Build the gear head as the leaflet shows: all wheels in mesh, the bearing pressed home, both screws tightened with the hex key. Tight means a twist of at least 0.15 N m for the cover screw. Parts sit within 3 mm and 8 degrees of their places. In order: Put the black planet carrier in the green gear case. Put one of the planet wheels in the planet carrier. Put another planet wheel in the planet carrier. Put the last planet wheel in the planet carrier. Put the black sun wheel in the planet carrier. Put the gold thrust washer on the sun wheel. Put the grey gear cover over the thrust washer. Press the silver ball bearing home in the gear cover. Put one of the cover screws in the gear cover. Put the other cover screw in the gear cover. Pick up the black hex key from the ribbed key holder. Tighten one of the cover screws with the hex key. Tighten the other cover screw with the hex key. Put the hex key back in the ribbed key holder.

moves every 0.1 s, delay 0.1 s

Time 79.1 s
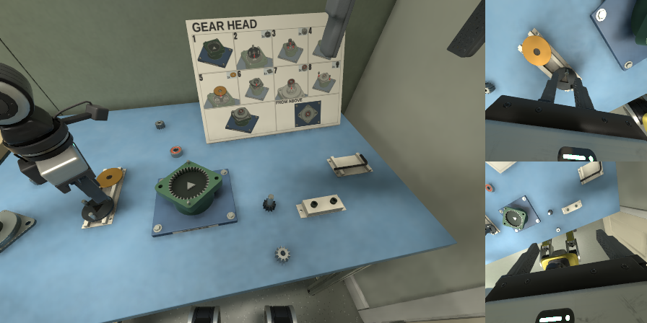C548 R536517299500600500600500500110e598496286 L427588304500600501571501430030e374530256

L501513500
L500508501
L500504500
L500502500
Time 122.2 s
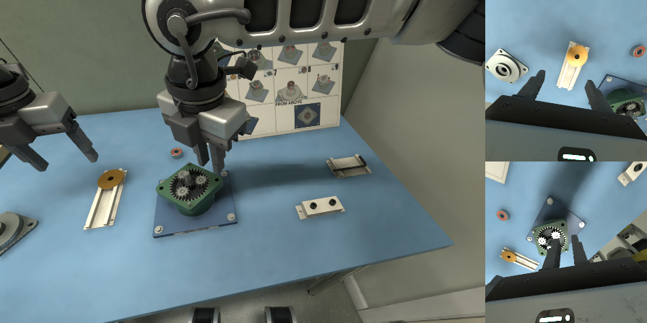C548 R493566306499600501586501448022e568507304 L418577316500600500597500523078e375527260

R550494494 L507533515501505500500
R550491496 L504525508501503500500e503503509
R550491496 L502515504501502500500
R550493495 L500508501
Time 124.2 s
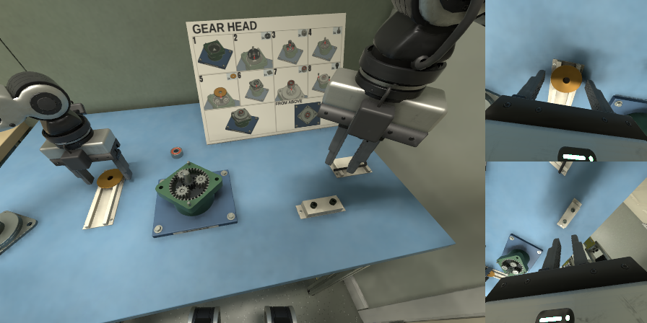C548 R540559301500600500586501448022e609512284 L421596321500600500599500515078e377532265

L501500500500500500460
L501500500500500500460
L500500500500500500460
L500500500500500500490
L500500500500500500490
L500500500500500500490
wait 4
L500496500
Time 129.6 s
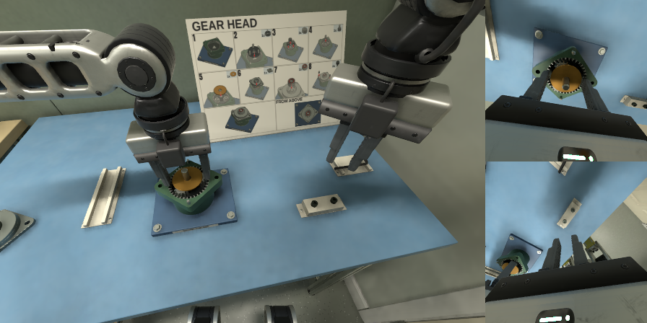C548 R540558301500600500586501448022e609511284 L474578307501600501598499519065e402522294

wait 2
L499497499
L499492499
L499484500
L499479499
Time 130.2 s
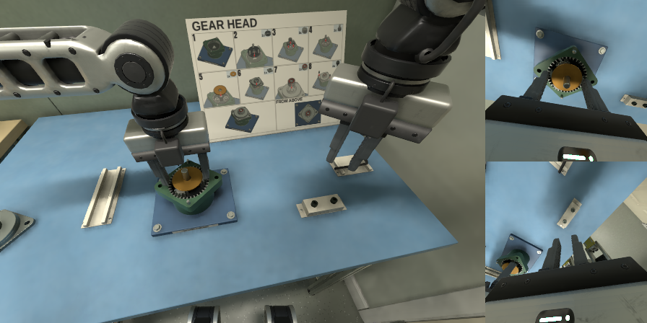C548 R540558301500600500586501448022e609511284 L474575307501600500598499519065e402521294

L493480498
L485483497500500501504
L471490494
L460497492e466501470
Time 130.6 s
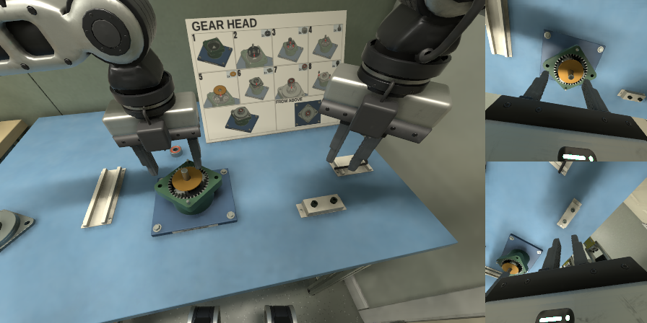C548 R540558301499600500586501448022e609511284 L466567305500600501598500519069e396518289

L453503491499500500497e462505462
L452507491
L452508490
L452508489
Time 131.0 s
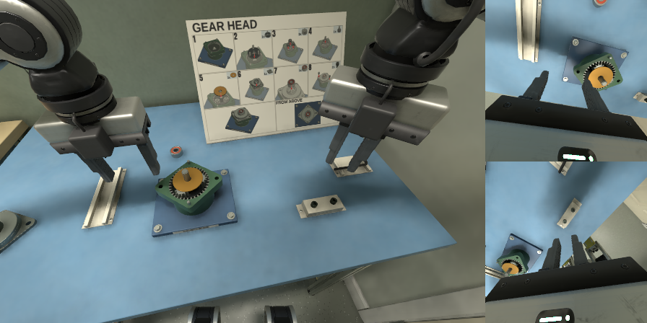C548 R540559301499600500586501448022e609512284 L448569302500600500598500519066e381522270

L451508489
L451509491
L451510491
L451510490
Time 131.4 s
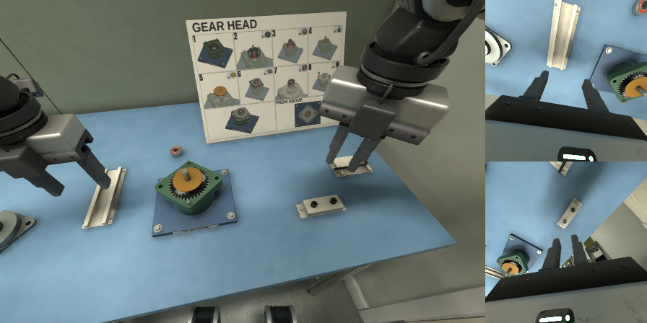C548 R540558301499600500586501448022e609512284 L426573298500600500598500519066e372527247

L450509490
L449510491
L449511491
L449511491e503504466
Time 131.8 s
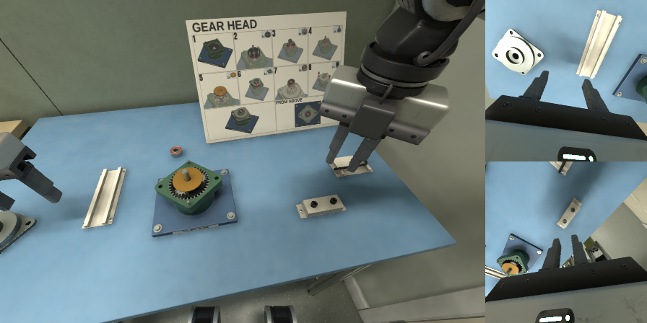C548 R540558301499600500586501448022e609511284 L404578293500600500598500519066e371529228

L450511492e504505473
Re500501501 L453512492e504504479
L464512493
L476511495
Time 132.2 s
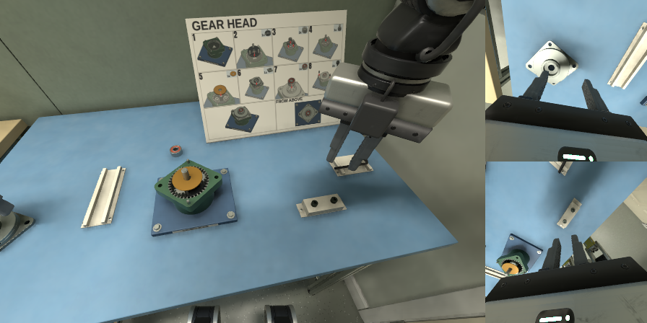C548 R540558301500600500586501448022e609512284 L382583289500600500598500519066e372531218

L488509496
L496507499
L500505500
hold
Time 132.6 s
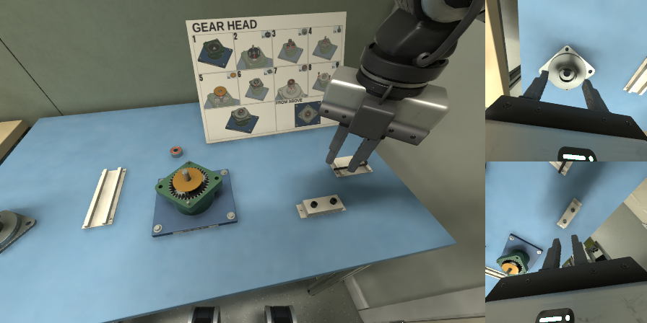C548 R540559301500600500586501448022e609512284 L378587288500600500598500519066e372531217

L500501500
hold
L500500500
hold
L501500500
L501503499
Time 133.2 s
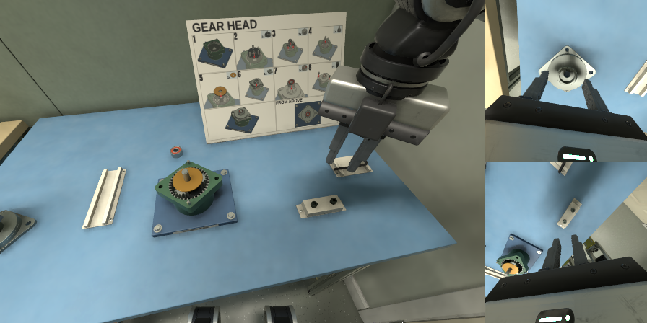C548 R540559301500600500586501448022e609512284 L378587288500600500598500519066e372531217

L501506499
L501509499
L502511499
L501510499
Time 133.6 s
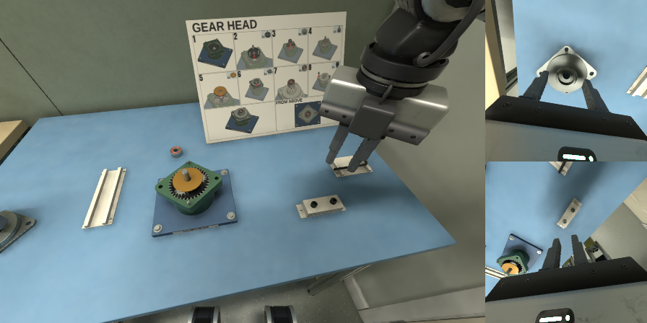C548 R540559301500600500586501448022e609512284 L378591288500600500598500519066e372531216

L500508500
L500505500
hold
hold
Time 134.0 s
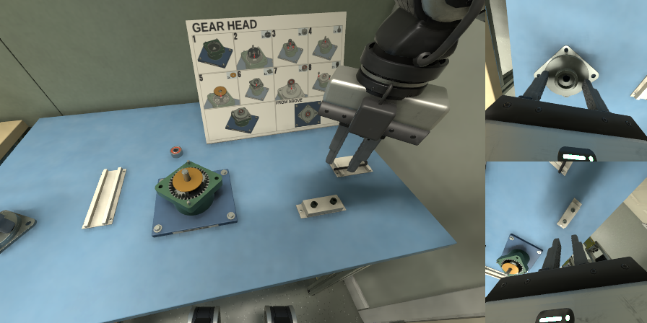C548 R540559301500600500586501448022e609512284 L378593288500600500598500519066e372530217

L500500500500501500460
L500500500500501500460
L500500500500500500460
L500500500500500500460
hold
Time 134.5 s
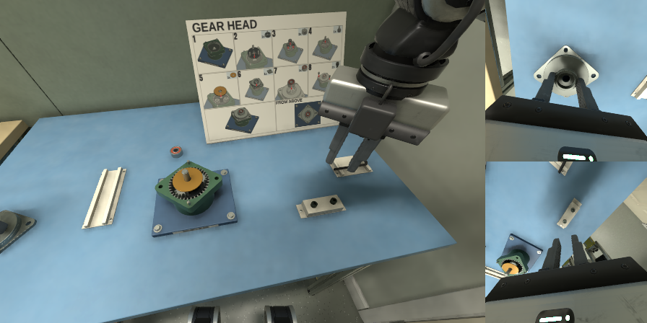C548 R540559301500600500586501448022e609512284 L378593288500600500598500518041e372530217

hold
L500496500
L501491501
L506484502
L513480504
L525480506500502500500
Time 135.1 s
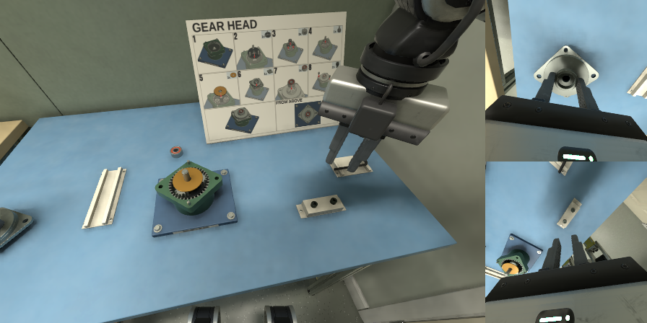C548 R540559301500600500586501448022e609512284 L381587288500600500598500518041e372530217

L536482508500503500500
L543482510500503500500
L546482510500503499500
L546483508500504499500
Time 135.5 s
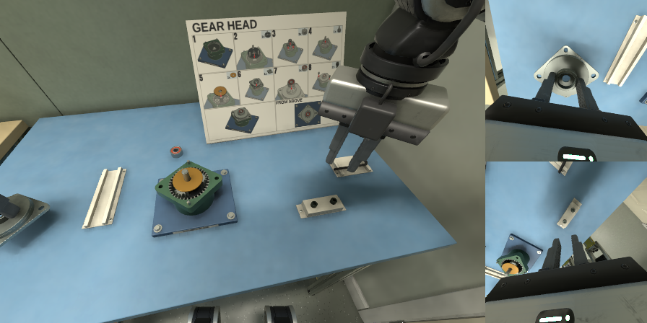C548 R540559301500600500586501448022e609512284 L399579292500600500599500513041e371530227

L547484507500504500500
L547484508500503500500
L547484510500503499500
L549484510500504499500e509490549
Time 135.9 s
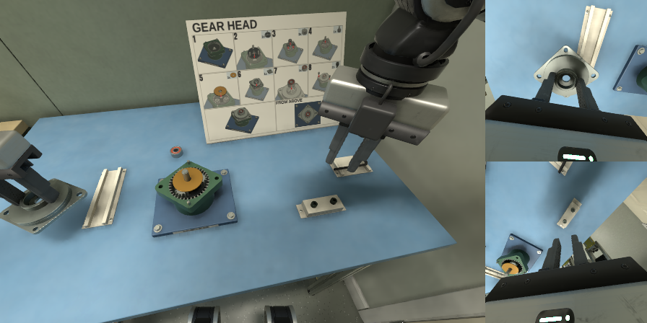C548 R540559301500600500586501448022e609512284 L418573295499600500600500509041e371528245

L551483509500504500500e513485552
L551484510500503500500e519484553
Re499497499 L551487510500503499500
L551490510500504499500
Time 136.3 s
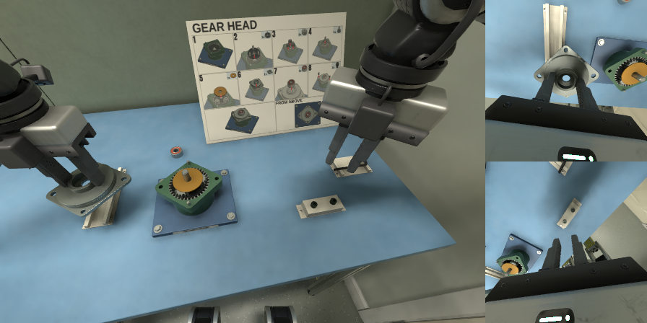C548 R540558301500600500586500448022e609511284 L440566300499600500600501503041e380520268

L550493511500504499500
L550496512500503500500
L548497513500503500500
L540501510500503499500
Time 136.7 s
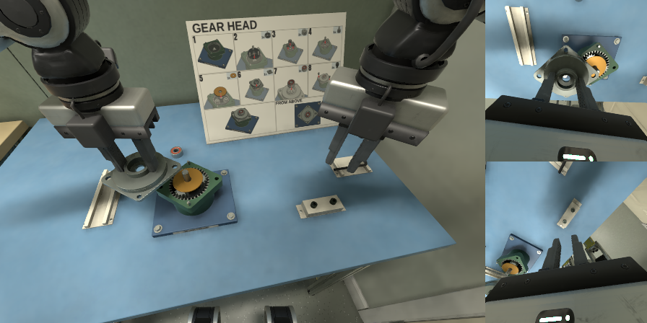C548 R540559301500600500586500448022e609511283 L465564305499600500600501497041e396516288

L530504506501502499500
L516505503
L506505502500501500500
hold
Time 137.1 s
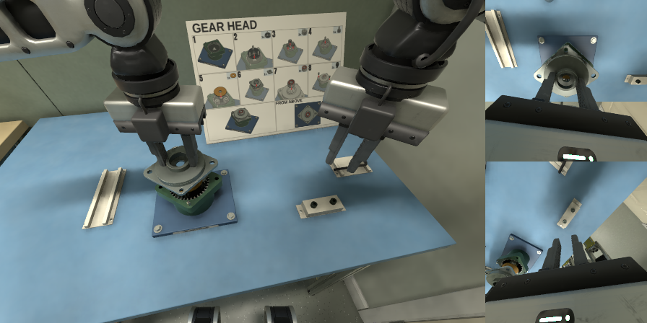C548 R540559301500600500586501448022e609511284 L474566307500600500600500495041e403517294

L500500500
hold
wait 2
L500500499
L501502499
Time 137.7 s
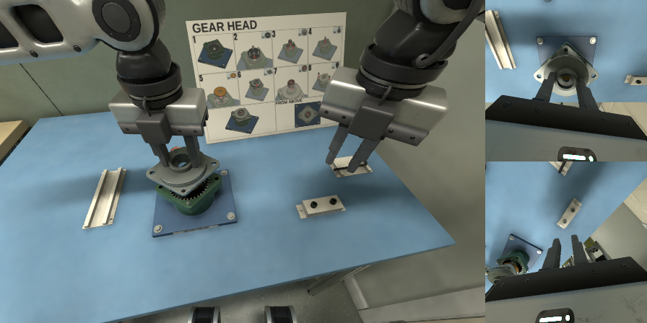C548 R540559301500600500586501448022e609511284 L474566307500600500600500495041e403517294

L501504499
L501504500500501500500
L500504500
L500505500
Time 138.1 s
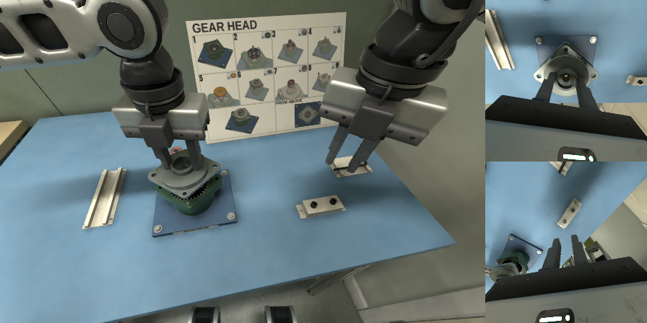C548 R540559301500600500586501448022e609511284 L474568307500600500600500494041e403518294

L500505500
L500505499
L500505499
L500505500
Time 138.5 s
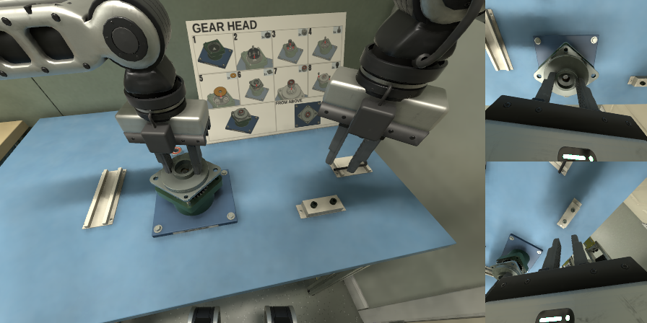C548 R540559301500600500586501448022e609511284 L474571307500600500600500494041e403519294

L501505500
L501504500
L501504499
L501505499
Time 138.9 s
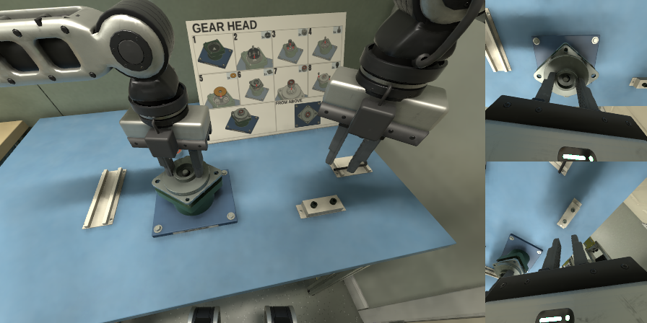C548 R540559301500600500586501448022e609511284 L474573307500600500600500494041e403520295

L500505499
L500506500
L500499500
hold
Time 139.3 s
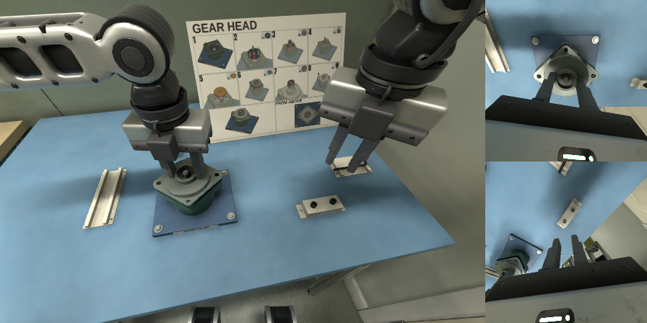C548 R540559301500600500586501448022e609511283 L475573307500600500600500494041e403521295

hold
hold
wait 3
L500498500
L500497500
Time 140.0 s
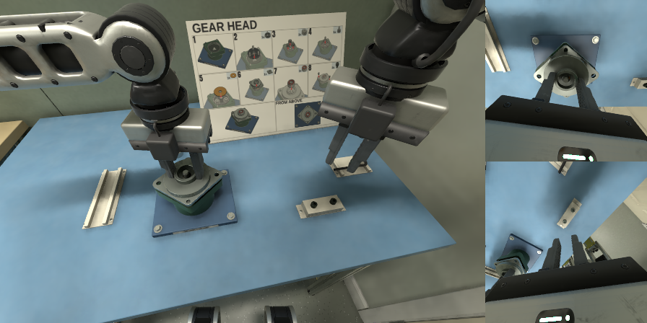C548 R540559301500600500586501448022e609511283 L475573307500600500600500494041e403521295

L500497500
hold
hold
L500499500
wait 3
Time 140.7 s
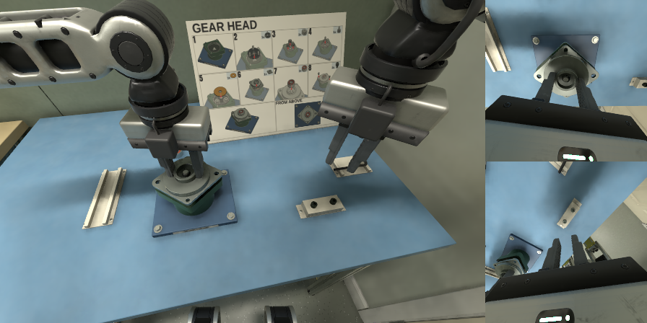C548 R540559301500600500586501448022e609511284 L474572307500600500600500494041e403520295

L499500502
L499501503
L499503502
L499505501
L500505500
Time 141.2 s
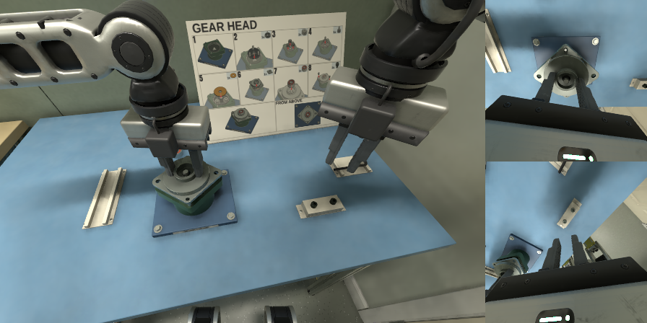C548 R540559301500600500586501448022e609511284 L474573308500600500600500494041e403521295

L500500500
hold
hold
hold
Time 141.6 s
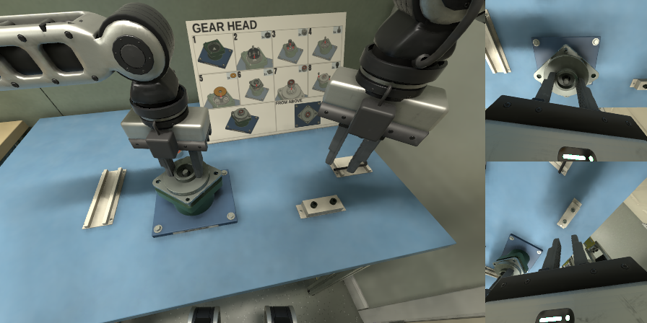C548 R540559301500600500586501448022e609511284 L474573308500600500600500494041e403521295

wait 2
L500499500
L500498500
L500497501
L500497501
hold
L500498500
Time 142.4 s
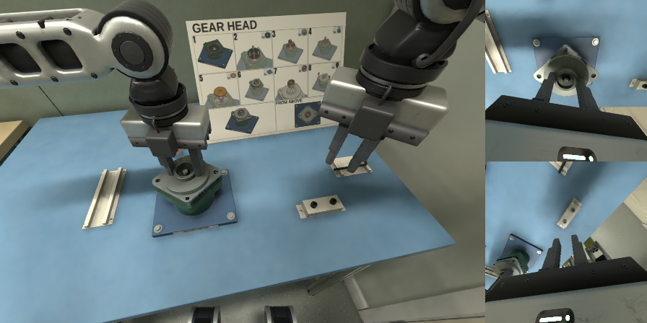C548 R540559301500600500586501448022e609511284 L474573308500600500600500494041e403521295

hold
hold
hold
L500500499
L500499497
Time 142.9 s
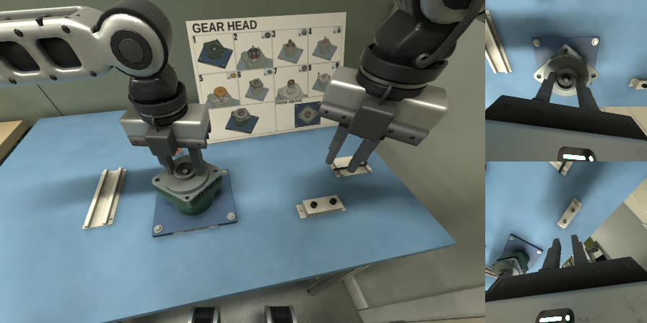C548 R540559301500600500586501448022e609511283 L474572307500600500600500494041e403520295

L500500497
L501501498
L501503499
L500504499
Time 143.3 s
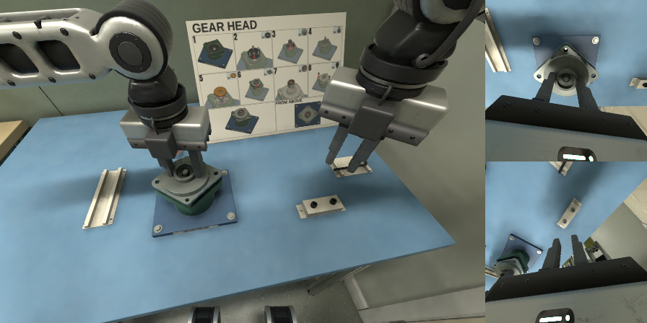C548 R540559301500600500586501448022e609511284 L474573307500600500600500494041e403521295

L500505499
L500505500
L500499500
hold
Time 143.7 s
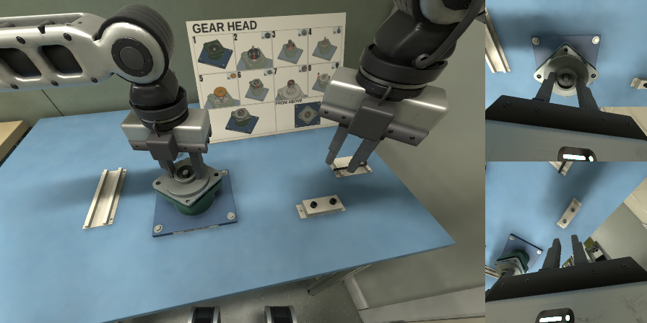C548 R540559301500600500586501448022e609511283 L474573307500600500600500494041e403521295

L500500500
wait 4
L499501500
hold
L499501502
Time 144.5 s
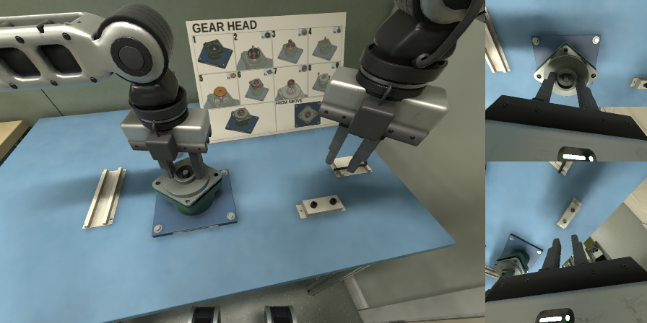C548 R540559301499600500586501448022e609511284 L474573307500600500600500494041e403521295

hold
L500501501
hold
L500500499
L501500498
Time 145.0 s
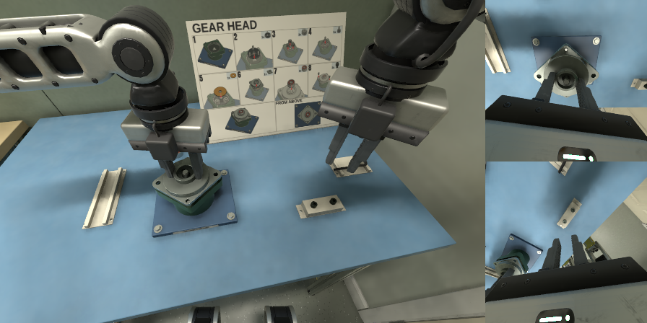C548 R540559301500600500586501448022e609511284 L474574307500600500600500494041e403521295

hold
L502499499
L502500500
L502500501
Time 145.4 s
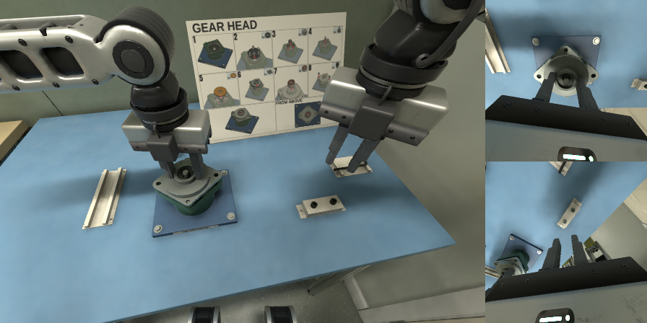C548 R540559301500600500586501448022e609511283 L474574307499600500600501494041e404521295

L501500502
L500500502
L500500500
hold
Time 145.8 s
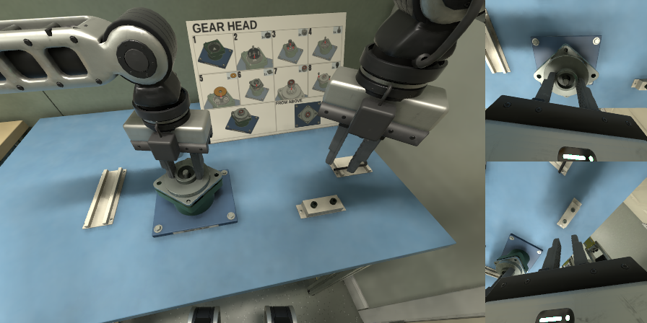C548 R540559301500600500586501448022e609511284 L474574307500600500600500494041e403522295

hold
L500501500
L500502500
L500503499
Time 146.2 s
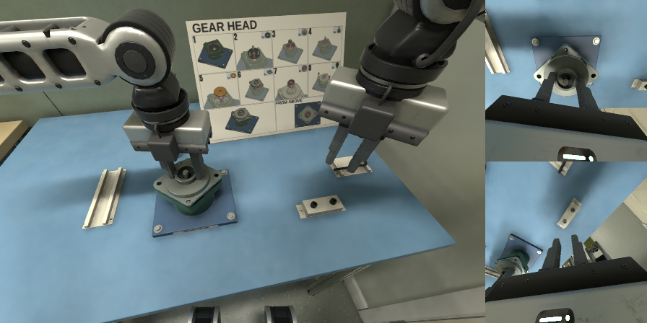C548 R540559301500600500586501448022e609511284 L474575307500600500600500494041e403522295

L500503499
L500502500
L500501500
hold
